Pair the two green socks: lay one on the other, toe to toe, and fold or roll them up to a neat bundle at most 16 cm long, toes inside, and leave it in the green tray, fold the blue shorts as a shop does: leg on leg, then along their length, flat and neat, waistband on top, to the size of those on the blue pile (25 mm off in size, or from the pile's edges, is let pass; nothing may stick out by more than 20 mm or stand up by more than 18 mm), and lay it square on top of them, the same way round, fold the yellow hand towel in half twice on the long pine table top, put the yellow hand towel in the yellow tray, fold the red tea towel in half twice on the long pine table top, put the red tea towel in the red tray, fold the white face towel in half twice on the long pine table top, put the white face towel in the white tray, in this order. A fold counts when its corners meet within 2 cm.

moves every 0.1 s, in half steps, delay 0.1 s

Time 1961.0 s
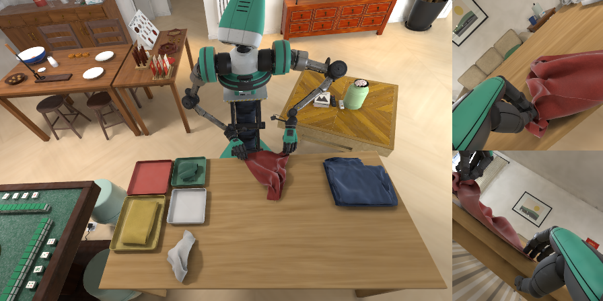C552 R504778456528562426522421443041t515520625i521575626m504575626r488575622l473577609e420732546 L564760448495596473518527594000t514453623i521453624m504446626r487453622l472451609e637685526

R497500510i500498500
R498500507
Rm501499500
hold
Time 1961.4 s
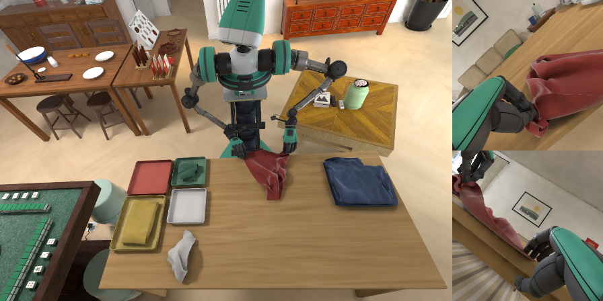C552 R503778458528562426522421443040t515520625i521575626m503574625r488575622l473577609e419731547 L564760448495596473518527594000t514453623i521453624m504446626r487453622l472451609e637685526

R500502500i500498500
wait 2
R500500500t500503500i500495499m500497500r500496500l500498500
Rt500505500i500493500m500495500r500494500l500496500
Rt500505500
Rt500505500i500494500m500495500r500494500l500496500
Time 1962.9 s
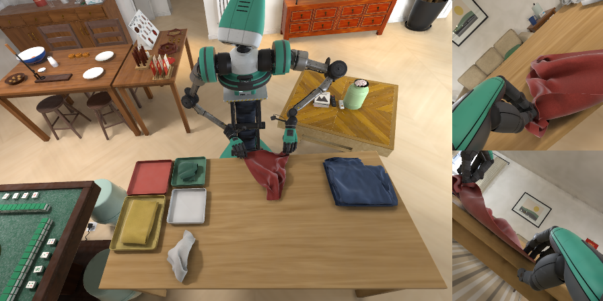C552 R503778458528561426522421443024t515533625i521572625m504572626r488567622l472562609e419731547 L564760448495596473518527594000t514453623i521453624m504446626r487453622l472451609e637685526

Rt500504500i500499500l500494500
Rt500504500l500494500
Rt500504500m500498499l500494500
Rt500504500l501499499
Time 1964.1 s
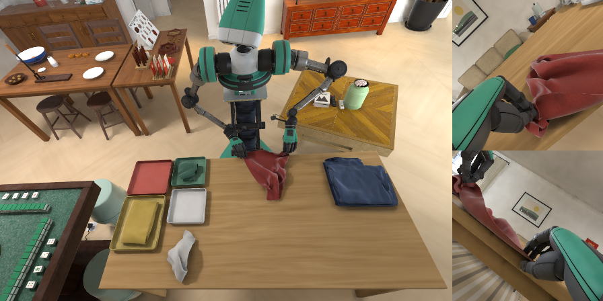C552 R503778458528561426522421443008t516549623i521572626m504572626r488567622l473566609e419731547 L564760449495596473518527594000t514453623i521453624m504446626r487453622l472451609e637685526

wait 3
R500502500
R500500500
R502498499t500502499i499494499r500499500
R501496497t500503499i499494499m500496499l500499500
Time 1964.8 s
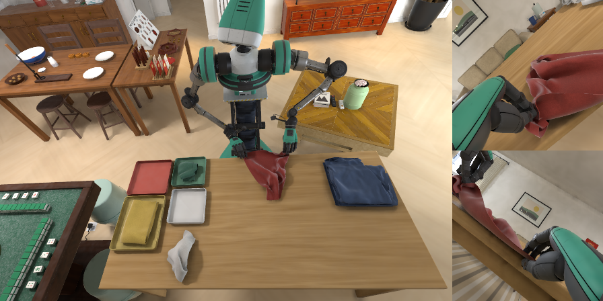C552 R503777458528561426522421443005t515551622i521571625m504571625r488566622l473566609e419731547 L564760448495596473518527594000t514453623i521453624m504446626r487453622l472451609e637685526

R501496497t501505499i499494499
R501496497t501505498i500494499r500499500
R501494497t500502499i500497499
R500492496t500501499
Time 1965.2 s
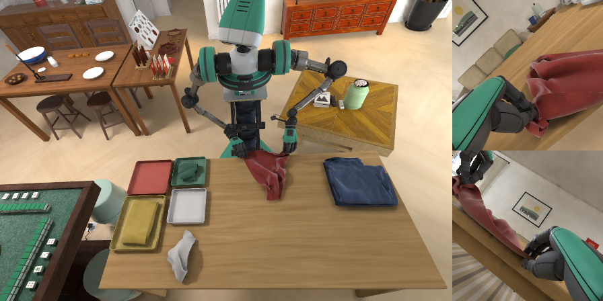C552 R504777457528562427522421443002t516551623i521568625m504569625r488565622l473565609e419731547 L564760448495596473518527594000t514453623i521453624m504446626r487453622l472451609e637685526

R500494496m500499500
R500494496r500499500
R500492496499500498500
R502490495
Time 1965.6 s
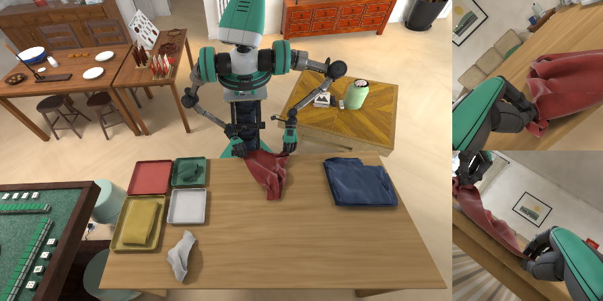C552 R504776457528562427523422442002t516549623i521566624m504567625r488565622l473565609e418731548 L564760449495596473518527594000t514453623i521453624m504446626r487453622l472451609e637685527

R502492493
R500494494
R500494494
hold
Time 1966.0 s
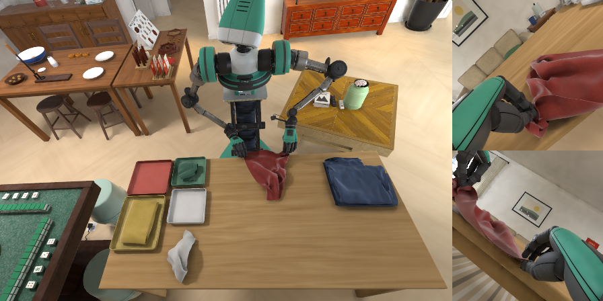C552 R504774457529562427522421442004t516547624i521566624m504567625r488564621l473565609e418731548 L564760449495596473518528594000t514453623i521453624m504446626r487453622l472451609e637685527

Rl500501500
hold
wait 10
R500494496
R500492494
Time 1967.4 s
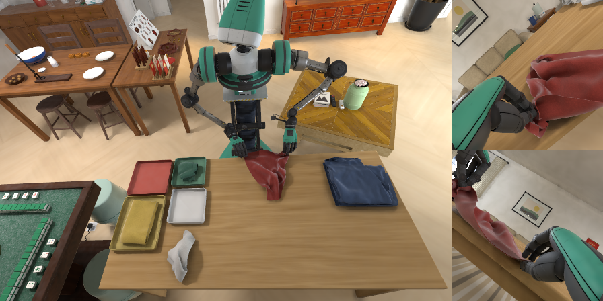C552 R504774457529562427522421442005t516546624i521566624m504567625r488564621l473566609e418731548 L564760449495596473518527594000t514453623i521453624m504446626r487453622l472451609e637685526

R500490494501500502500
R500488494503502501500
R500484494503502501500
R499482492503502501500
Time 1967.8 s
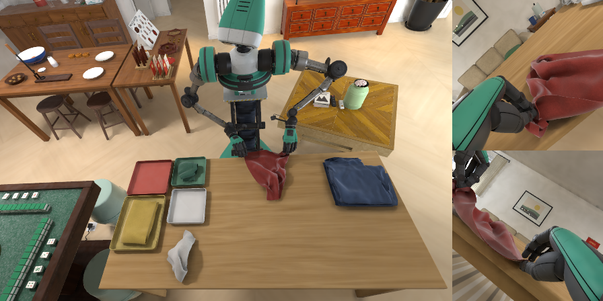C552 R504772456528563427522422441003t516549623i521566624m504567625r488564621l473566609e418731548 L564760449495596473518527594000t514453623i521453624m504446626r487453622l472451609e637685526

R500484496505502502500t500503499i500499500r500499500
R501482497t500504499m500499500l500499500
R499484498503502501500t500502500i500499500
R499488498504502500500
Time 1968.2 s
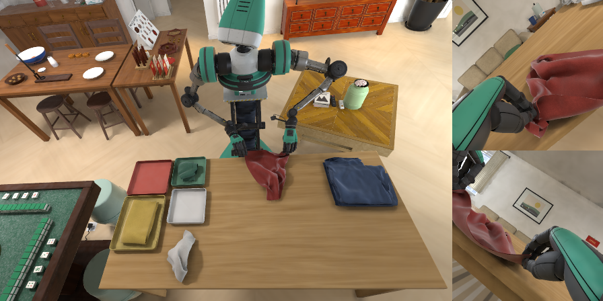C552 R504769455526565429522424439000t516552622i521566625m504567625r488563621l473566609e418731550 L564760448495596473518527594000t514453623i521453624m504446626r487453622l472451609e637685526

R499490498503502501500
R499494498i500497500m500499500
Rt500503499
hold
Ri500497499m500499500
hold
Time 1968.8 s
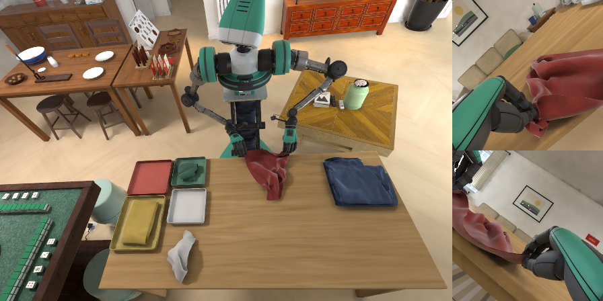C552 R504767455525567430522425437000t515553623i521566625m504565625r488563621l473565609e418731550 L564760448495596473518527594000t514453623i521453624m504446626r487453622l472451609e637685526

hold
hold
hold
hold
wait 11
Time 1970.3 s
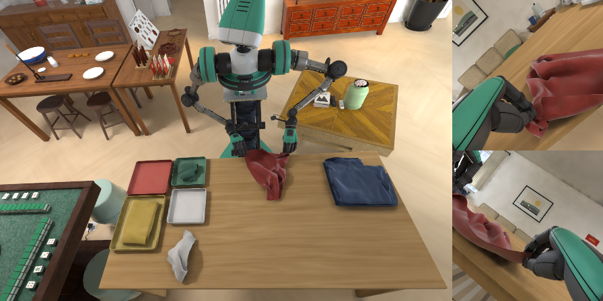C552 R504767455525567430522425437000t515553622i521565625m504565625r488563621l473565609e418731550 L564760448495596473518527594000t514453623i521453624m504446626r487453622l472451609e637685526

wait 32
L503500501
L504500500
R497498499 L510502503
L514504503
R497500499 L517506504
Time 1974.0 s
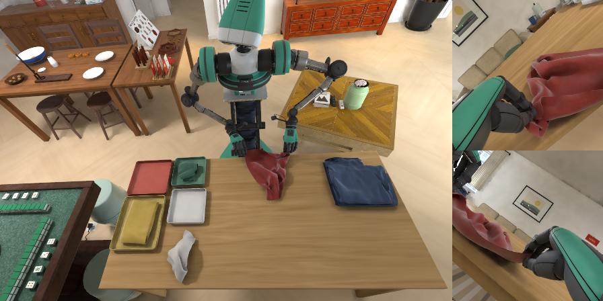C552 R504767455525567430522425437000t514553622i521565625m504565625r488563621l473565609e418731550 L565760449495596473518527594000t514453623i521453624m504446626r487453622l472451609e637684527

R497500499 L517508504
L515508505
R497500499 L510510505
R497502499 L508512504498498501500
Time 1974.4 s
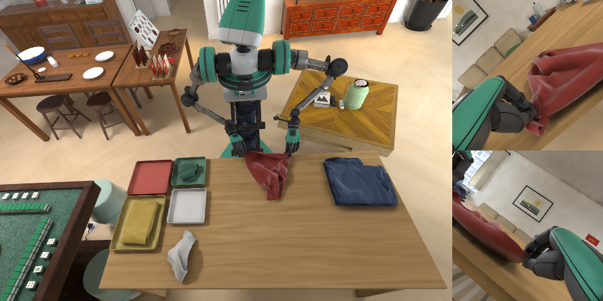C552 R503767455525567430522425437000t514553622i521565625m504565625r488563621l473565609e418730550 L568761450495596473518527594000t514453623i521453624m504446626r487453622l472451609e638682529

R496504500 L505514502
R496506501 L503516503498500501500
R498508501 L501518504496500500500
R499510503 L500518504496500500500
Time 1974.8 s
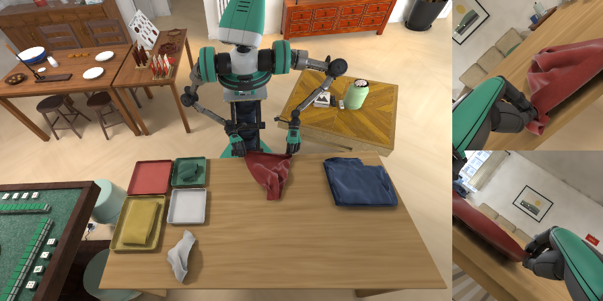C552 R502768454525566430522425437000t514553622i521565625m504565625r488563621l473565609e418730550 L569765450494596472518529594000t514453623i521453624m504446626r487453622l472451609e637683529

R499508503 L500516504
R499506503 L501510502498500501500
R500504500 L500506500
R500502500
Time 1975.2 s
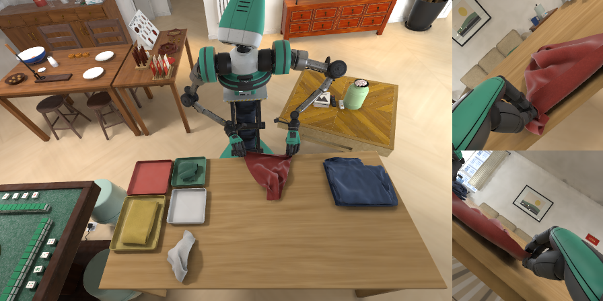C552 R502770455525567430522425437000t514553622i521565625m504565625r488563621l473565609e418730550 L569768451494595470518531593000t514453623i521453624m504446626r487453622l472451609e637685529

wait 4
R498500501
hold
hold
hold
Lt504479489i499509496m501509496r500497500l500498500
Lt502498497i500493501m500496499r500492500l498488502
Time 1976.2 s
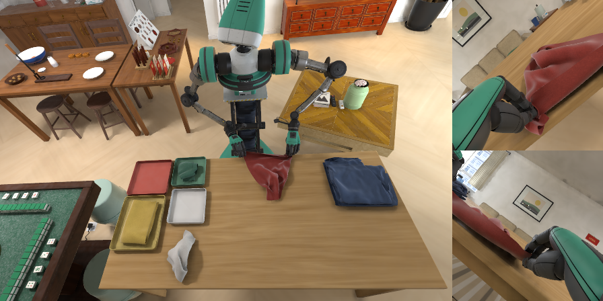C552 R502770455525567430522425437000t514553622i521565625m504565625r488563621l473565609e418730550 L569768451494595469518531593000t514453623i521453624m504446626r487453622l472451609e637685529

Lt501521502i501478502m500484500r499476501l499477501
Lt501528502i501472502m500480500r500475501l500478500
Lt501532502i501477500m500481499r501483500l502482498
L500500500t500517500i499488499m500490499r501490499l502490499
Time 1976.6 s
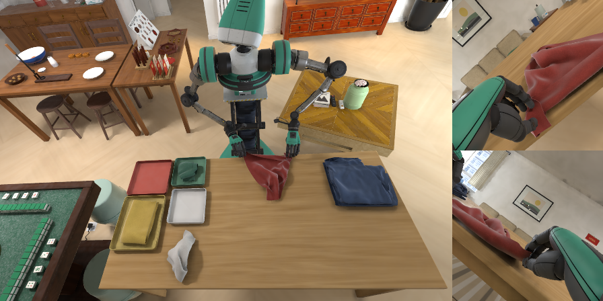C552 R502770455525567430522425437000t514553622i521565625m504565625r488563621l473565609e418730550 L569768451494595469518531593028t515473624i522431626m504430626r487430623l471429610e637685529

Lt500506500l501494499
L500500500
Lt500499500r500498500
Lt500499500
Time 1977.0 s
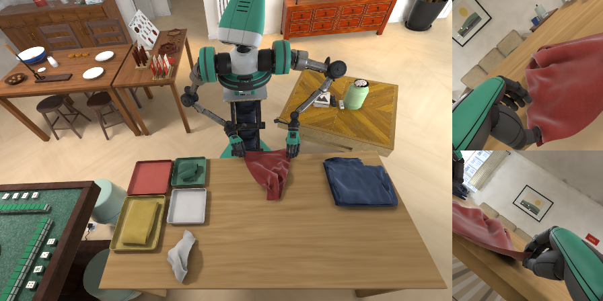C552 R502770455525567430522425437000t514553622i521565625m504565625r488563621l473565609e418730550 L569768451494595469518531593045t515484624i521424625m504423625r487424622l472421609e637685529

hold
L500498500
L501498497
L501496497
L502494499
L502492499
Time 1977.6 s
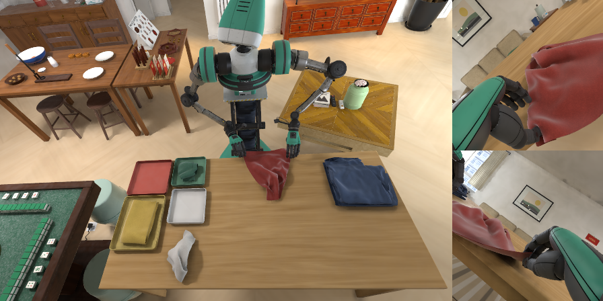C552 R502770455525567430522425437000t514553622i521565625m504565625r488563621l473565609e418730550 L570768450494595470518531593045t515483624i521424625m504423625r488423622l472421609e637685529

L501490502496500501500
L502488506492502501500
L503484509488502502500
L503478509484502504500
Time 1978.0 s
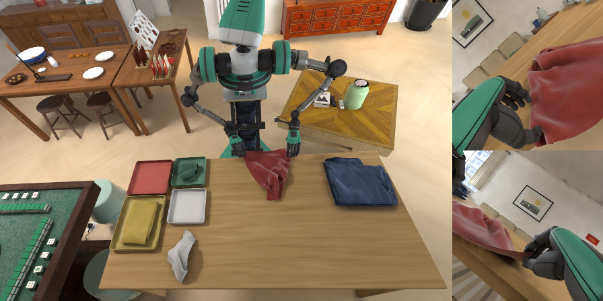C552 R502770455525567430522425437000t514553622i521565625m504565625r488563621l473565609e418730550 L570766451494594467518534592045t515483624i521424625m504423625r488423622l472421609e638684530

L504476511481502505500
L502478512480504503500
L502482510484504504500
L500488506491502503500
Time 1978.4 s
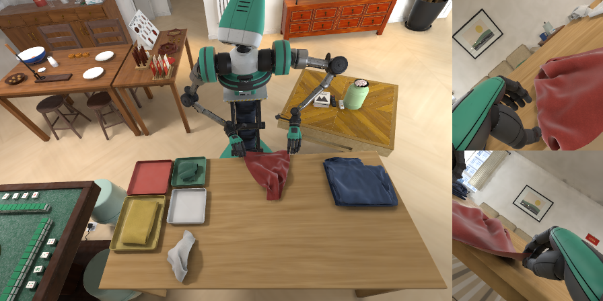C552 R502770455525567430522425437000t514553622i521565625m504565625r488563621l473565609e418730550 L571761453490589455519546587045t515483624i521424625m504423625r488423622l472421609e639680533

L500494504
L501498502498500501500
hold
hold
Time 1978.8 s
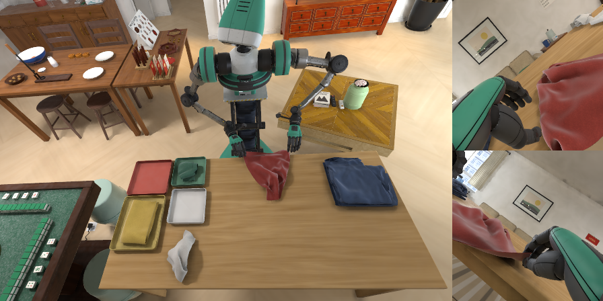C552 R502770455525567430522425437000t514553622i521565625m504565625r488563621l473565609e418730550 L571759453489586451519550584045t515483624i521424625m504423625r488423622l472421609e639679534

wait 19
L500500506497500499500
L501502515492500501500
L502504527486500503500
L503508537480500503500
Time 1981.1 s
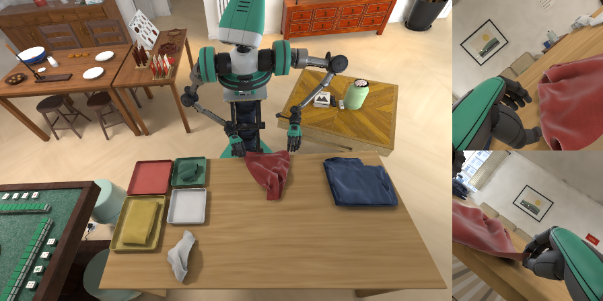C552 R502770455525567430522425437000t514553622i521565625m504565625r488563621l473565609e418730550 L571759455488585449519553583045t515483624i521424625m504423625r488423622l472421609e639679534

L502514544474500505500
L500518545472500506500
L496524542475500507500
L496528534477500507500
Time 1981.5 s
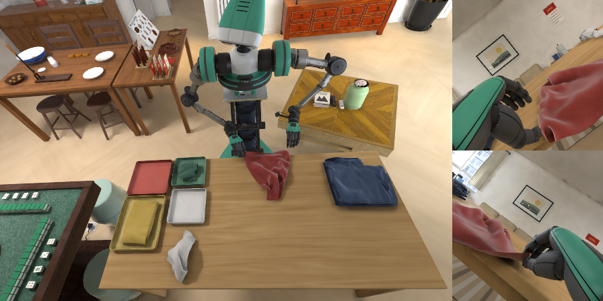C552 R502770455525567430522425437000t514553622i521565625m504565625r488563621l473565609e418730550 L571761463486575435516567573045t515483624i521424625m504423625r488423622l472421609e638683536

L493536526480500503500e485550489
L491542522482500503500
L491540516486500503500
L492536512491500503500
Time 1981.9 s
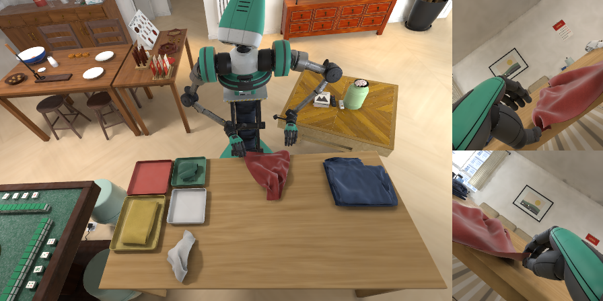C552 R502770455525567430522425437000t514553622i521565625m504565625r488563621l473565609e418730550 L570768469483563424514578561045t515483624i521424625m504423625r488423622l472421609e635694534

L493526505
L496516501498500501500
hold
hold
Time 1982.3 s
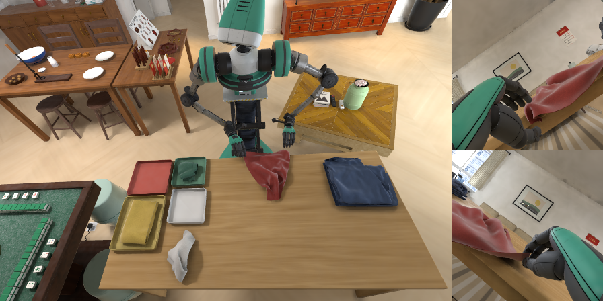C552 R502770455525567430522425437000t514553622i521565625m504565625r488563621l473565609e418730550 L568774470482559421513581557045t515483624i521424625m504423625r488423622l472421609e632700533

hold
Lt500506500i500494500m500494500r500494500l501496500
hold
Ll500496500
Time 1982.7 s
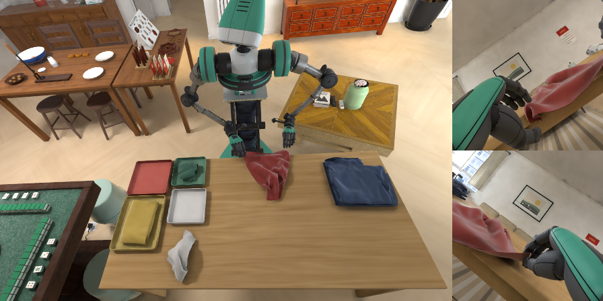C552 R502770455525567430522425437000t514553622i521565625m504565625r488563621l473565609e418730550 L568774470482559421513581558050t515485624i521421625m504421625r487420622l473419609e632700533

Ll499497500
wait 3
L498500501
L498500501498500501500
hold
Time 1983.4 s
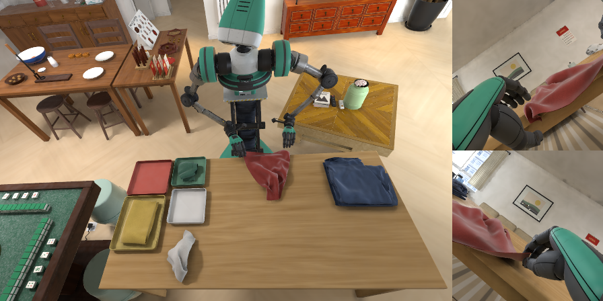C552 R502770455525567430522425437000t514553622i521565625m504565625r488563621l473565609e418730550 L568774470482559421513581557056t515489624i521418625m504417625r487417622l472415609e632700533

hold
hold
hold
L499500498
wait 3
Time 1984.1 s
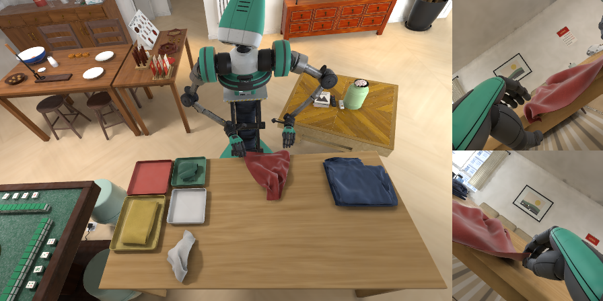C552 R502770455525567430522425437000t514553622i521565625m504565625r488563621l473565609e418730550 L568774470482558421512581557056t515489624i521418625m504417625r487417622l472415609e632701533

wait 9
L498500501
hold
hold
hold
L499500498497500499500
hold
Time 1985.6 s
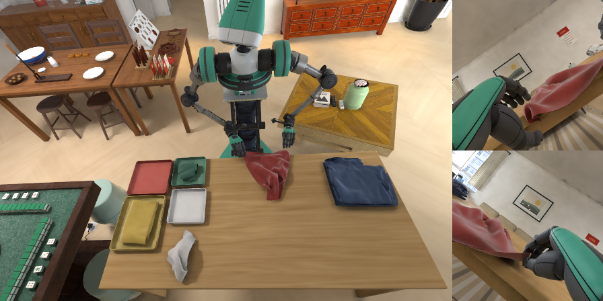C552 R502770455525567430522425437000t514553622i521565625m504565625r488563621l473565609e418730550 L568774470482558421512581557056t515489624i521418625m504417625r487417622l472415609e632701533

L500500500500500500500
hold
hold
L500498500
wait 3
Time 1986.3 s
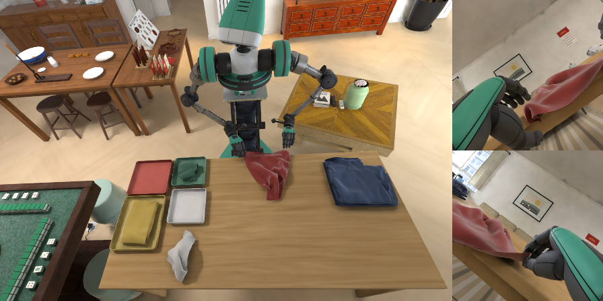C552 R502770455525567430522425437000t514553622i521565625m504565625r488563621l473565609e418730550 L568774470482558420513582556056t515489624i521418625m504417625r487417622l472415609e632701533

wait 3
L498500501
hold
L500500500498500501500
L500500500
hold
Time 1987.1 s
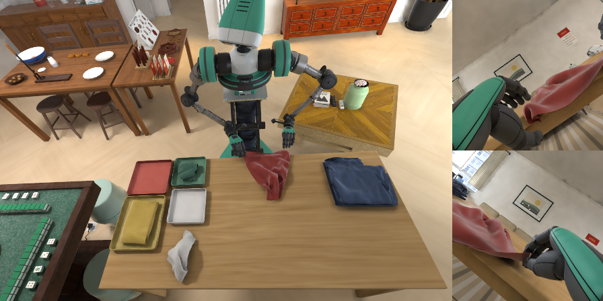C552 R502770455525567430522425437000t514553622i521565625m504565625r488563621l473565609e418730550 L568774470482557420512582556056t515489624i521418625m504417625r487417622l472415609e631702533

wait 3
L500500500
hold
hold
L499500498
hold
hold
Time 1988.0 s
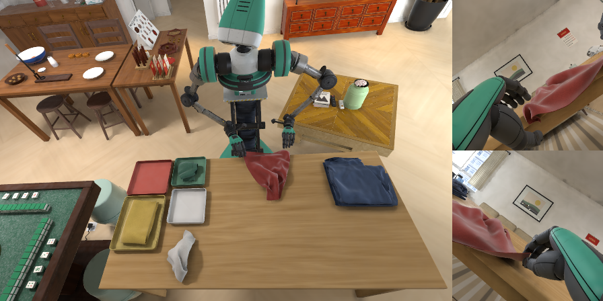C552 R502770455525567430522425437000t514553622i521565625m504565625r488563621l473565609e418730550 L568775470482557420512582556056t515489624i521418625m504417625r487417622l472415609e631702533

hold
hold
hold
L498498501
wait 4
L500500500
hold
hold
L498500501
L498500501498500501500
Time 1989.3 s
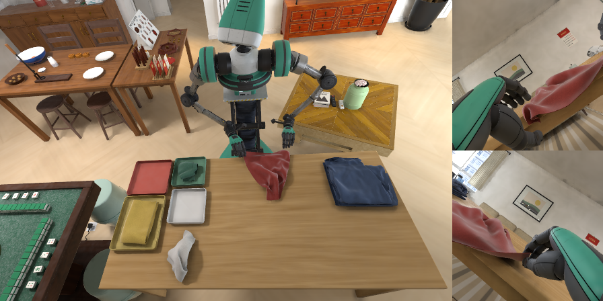C552 R502770455525567430522425437000t514553622i521565625m504565625r488563621l473565609e418730550 L567774470482557420512582556056t515489624i521418625m504417625r487417622l472415609e631702533

hold
L500500500
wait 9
L498500501
hold
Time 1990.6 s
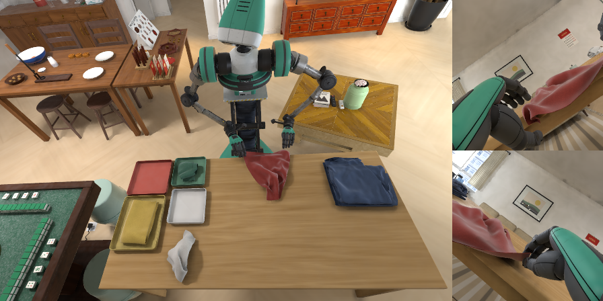C552 R502770455525567430522425437000t514553622i521565625m504565625r488563621l473565609e418730550 L567774470482556419512583555056t515489624i521418625m504417625r487417622l472415609e631702533

hold
L500500500
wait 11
L499500498
hold
L500500500498500501500
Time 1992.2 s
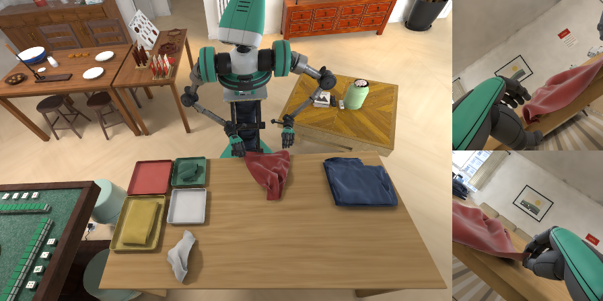C552 R502770455525567430522425437000t514553622i521565625m504565625r488563621l473565609e418730550 L567775469482556419512583555056t515489624i521418625m504417625r487417622l472415609e631703533

hold
hold
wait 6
L498500501
hold
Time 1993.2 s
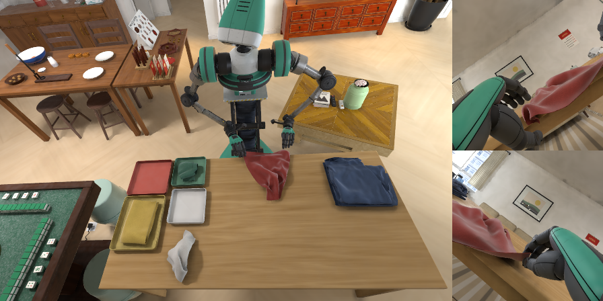C552 R502770455525567430522425437000t514553622i521565625m504565625r488563621l473565609e418730550 L567775469481556419512583554056t515489624i521418625m504417625r487417622l472415609e631703533

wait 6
L499500498
hold
hold
hold
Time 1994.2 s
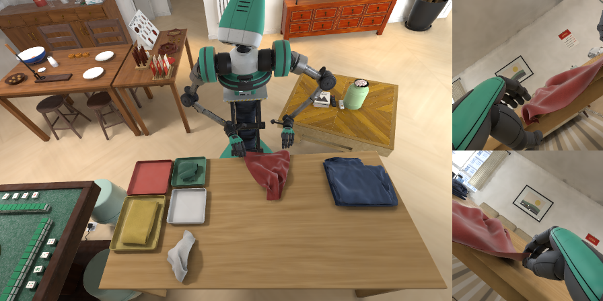C552 R502770455525567430522425437000t514553622i521565625m504565625r488563621l473565609e418730550 L567775469481556419512583554056t515489624i521418625m504417625r487417622l472415609e631703533

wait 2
L500500500497500499500
hold
L500498500500500500500
L498498501
hold
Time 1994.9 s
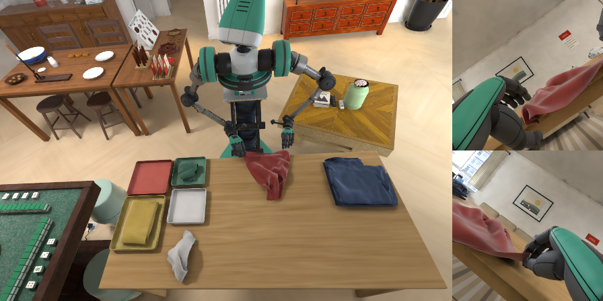C552 R502770455525567430522425437000t514553622i521565625m504565625r488563621l473565609e418730550 L567775469482555419512583554056t515489624i521418625m504417625r487417622l472415609e630704532

hold
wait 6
L499500498
hold
L500500500498500501500
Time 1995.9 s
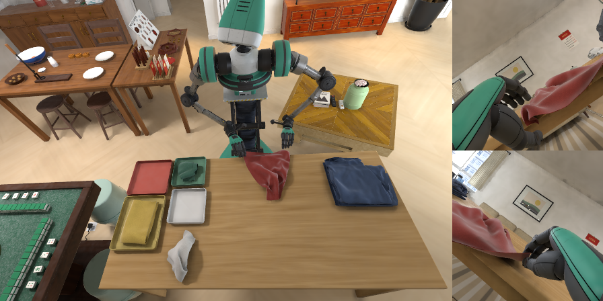C552 R502770455525567430522425437000t514553622i521565625m504565625r488563621l473565609e418730550 L566775469482555419512583554056t515489624i521418625m504417625r487417622l472415609e630704532

L500500500
hold
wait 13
L497500499
hold
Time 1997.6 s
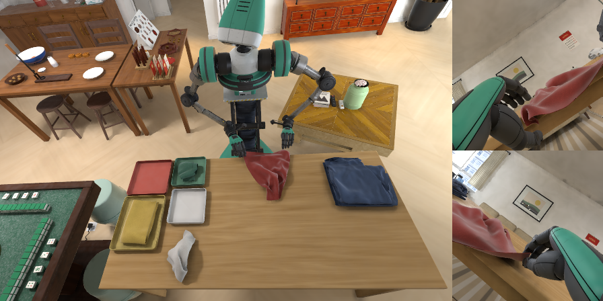C552 R502770455525567430522425437000t514553622i521565625m504565625r488563621l473565609e418730550 L566775469481554418512584553056t515489624i521418625m504417625r487417622l472415609e630704532

hold
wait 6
L500500500498500501500
hold
hold
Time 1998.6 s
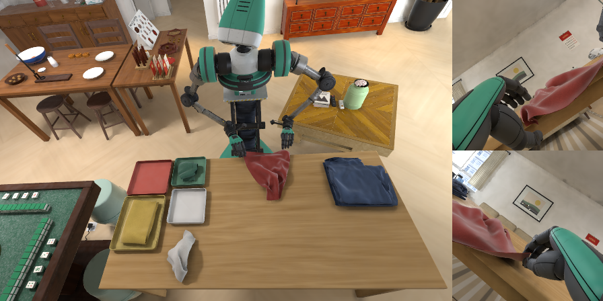C552 R502770455525567430522425437000t514553622i521565625m504565625r488563621l473565609e418730550 L566775469481554418512584553056t515489624i521418625m504417625r487417622l472415609e630704532

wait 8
L498500501
hold
hold
hold
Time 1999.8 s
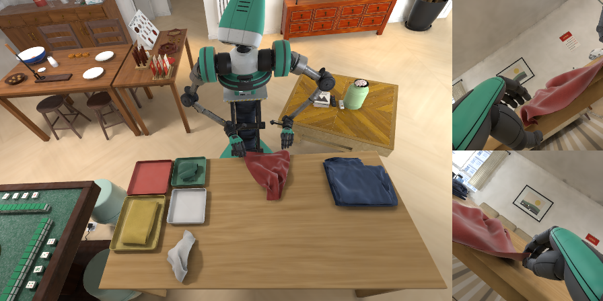C552 R502770455525567430522425437000t514553622i521565625m504565625r488563621l473565609e418730550 L566775469481554418512584552056t515489624i521418625m504417625r487417622l472415609e630705532

L499500498
hold
hold
L500498500
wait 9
L498500501498500501500
